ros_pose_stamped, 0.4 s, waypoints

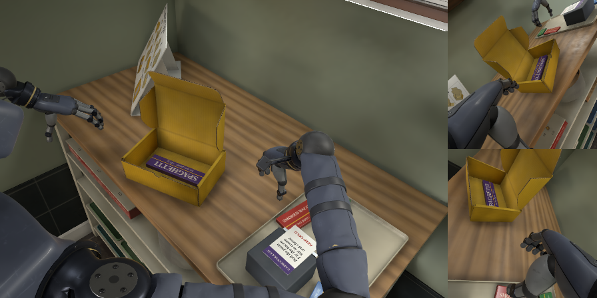R 539 -307 1008, -1 1 -100, 68 73 0, 73, tips 15 2 124, 21 90 125, 4 91 125, -13 91 121, -27 90 109. L 449 247 1024, 12 -13 -98, -63 76 -18, 96, tips 15 24 116, 22 -118 116, 4 -119 118, -12 -119 114, -28 -114 95. Base. Camera -72 -450 1653, 69 31 -66, 44 -90 3
right_pose: {position: {x: 0.5391, y: -0.3068, z: 1.0082}, orientation: {x: -0.365, y: -0.931, z: -0.001, w: 0.006}}
right_gripper: {position: 0.0731}
right_thumb: {thumb_x: 0.0147, thumb_y: 0.0025, thumb_z: 0.1241}
right_index: {index_x: 0.0208, index_y: 0.0904, index_z: 0.1254}
right_middle: {middle_x: 0.0040, middle_y: 0.0907, middle_z: 0.1250}
right_ring: {ring_x: -0.0126, ring_y: 0.0910, ring_z: 0.1212}
right_little: {little_x: -0.0271, little_y: 0.0897, little_z: 0.1090}
left_pose: {position: {x: 0.4492, y: 0.2473, z: 1.0239}, orientation: {x: -0.339, y: 0.937, z: -0.082, w: 0.033}}
left_gripper: {position: 0.0960}
left_thumb: {thumb_x: 0.0151, thumb_y: 0.0245, thumb_z: 0.1163}
left_index: {index_x: 0.0215, index_y: -0.1183, index_z: 0.1164}
left_middle: {middle_x: 0.0040, middle_y: -0.1187, middle_z: 0.1177}
left_ring: {ring_x: -0.0123, ring_y: -0.1195, ring_z: 0.1138}
left_little: {little_x: -0.0275, little_y: -0.1137, little_z: 0.0953}
base: {forward: 0.0000, left: 0.0000, turn_left: 0.000}

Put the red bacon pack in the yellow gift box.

right_pose: {position: {x: 0.5864, y: -0.4016, z: 0.9640}, orientation: {x: -0.232, y: -0.973, z: 0.002, w: 0.002}}
right_gripper: {position: 0.0735}
right_thumb: {thumb_x: 0.0148, thumb_y: 0.0022, thumb_z: 0.1240}
right_index: {index_x: 0.0207, index_y: 0.0902, index_z: 0.1253}
right_middle: {middle_x: 0.0041, middle_y: 0.0905, middle_z: 0.1250}
right_ring: {ring_x: -0.0126, ring_y: 0.0912, ring_z: 0.1212}
right_little: {little_x: -0.0280, little_y: 0.0931, little_z: 0.1075}
left_pose: {position: {x: 0.4492, y: 0.2474, z: 1.0237}, orientation: {x: -0.339, y: 0.937, z: -0.082, w: 0.032}}
left_index: {index_x: 0.0215, index_y: -0.1181, index_z: 0.1165}
left_middle: {middle_x: 0.0040, middle_y: -0.1182, middle_z: 0.1183}
left_ring: {ring_x: -0.0123, ring_y: -0.1201, ring_z: 0.1135}
left_little: {little_x: -0.0278, little_y: -0.1150, little_z: 0.0936}
